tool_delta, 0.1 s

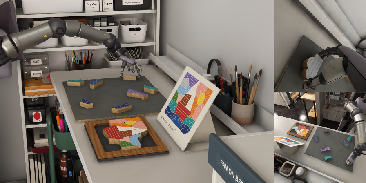R -35 641 2150, 0 100 0, 100 0 -8, 76, tips 12 -5 105, 20 84 106, 6 83 106, -8 34 55. Base. Camera 675, 0 32 95, 100 0 0

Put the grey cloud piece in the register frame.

R500500504500500500499t500500500i500499500m500500500r500500500
